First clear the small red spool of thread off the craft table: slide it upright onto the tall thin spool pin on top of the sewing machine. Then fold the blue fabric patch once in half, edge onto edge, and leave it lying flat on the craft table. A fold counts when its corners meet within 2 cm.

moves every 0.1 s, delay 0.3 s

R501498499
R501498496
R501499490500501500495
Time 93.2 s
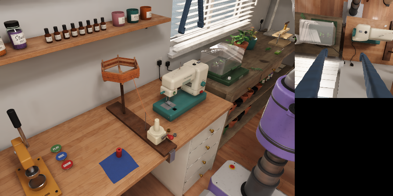C535 R575608617500600500426500433190e632470530

R501499479
R501498468500502500495
R499497458500503500500
R498498451500503500495
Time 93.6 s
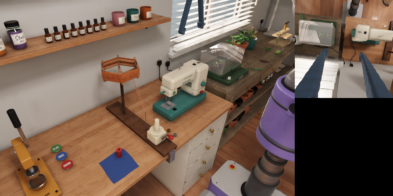C535 R575608614500600500425500434185e632469529

R496499447499503500500
R493499446499503500495
R490499448499503500500
R488499449498503500495
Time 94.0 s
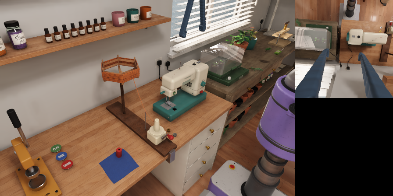C535 R574608595500600501423501437175e635461517

R486499449498503500500
R483500450498503500495
R479499451498503500500
R477500452498504501495
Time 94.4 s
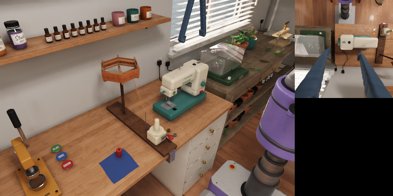C535 R569609573500600502420501441165e636454503

R475499454498504501500
R473499454498503501495
R470499456498503501500
R469500457498503501495
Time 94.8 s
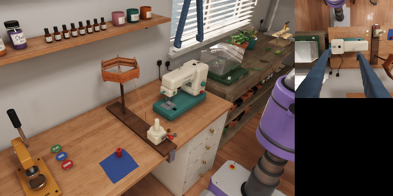C535 R560609551500600502416501445155e634451492

R469500457498503501500
R468499458498503501495
R468499458499503501500
R469500457499503501495
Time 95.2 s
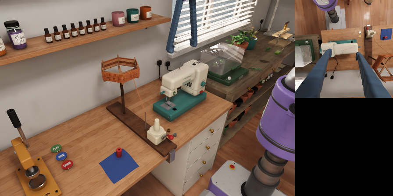C535 R546609532501600502414501449145e629451485

R469499456498504501500
R469499457498504501495
R468499458498503502500
R469500457498503502495
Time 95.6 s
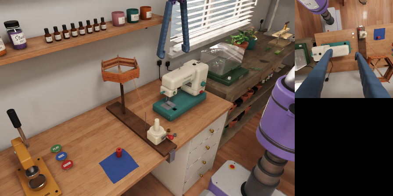C535 R532610514501600502411502454135e621453478

R469499457499503501500
R468500458499503501495
R468501457498503501500
R469499457498503502495
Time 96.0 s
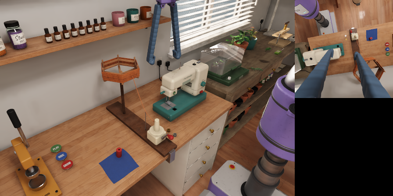C535 R518610495501600501409501458125e613456471

R469499457499503502500
R469501457499503501495
R468504458499504501500
R469506459498504501495
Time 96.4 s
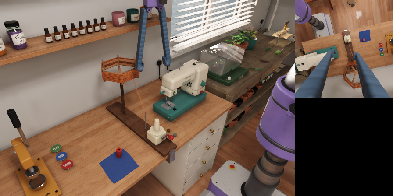C535 R504610477501600501407501463115e603462464

R470509458498503501500
R471514459499503502495
R471520460499503502500
R473524462499503501495
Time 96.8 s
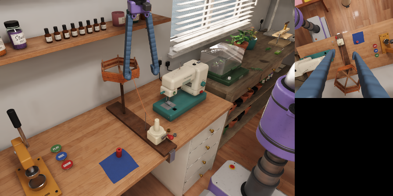C535 R490612459501600501405502468105e592470456

R475529467499503501500
R476535469499503502495
R480539473499504502500
R483542477499504502495
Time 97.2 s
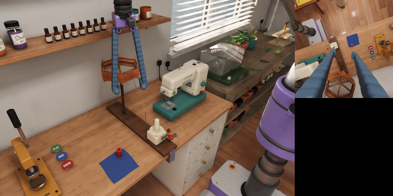C535 R477622442502600501404502472095e579481448

R486547481499503502500
R489548485499503502495
R492548488499503502500
R494550491499503501495
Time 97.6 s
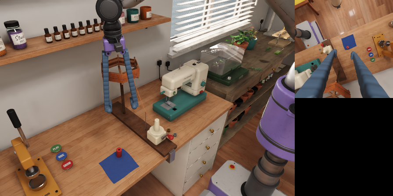C535 R468641431501600501402501478085e568494441

R495550493499503501500
R496551495500503501496
R498547495500503502500
R498542496500503502500
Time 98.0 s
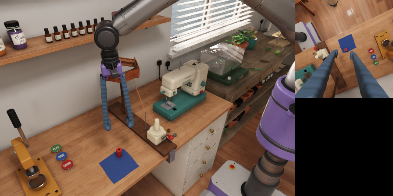C535 R465663426501600500402501482075e560507438

R499530497
R499519498499501501500
R500508499
R500502500500501501500
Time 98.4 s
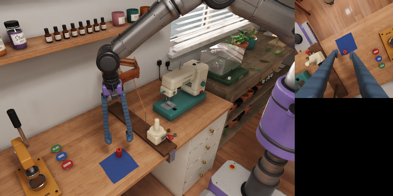C535 R463683425501600501401501487071e554519436

R500499499
hold
hold
hold
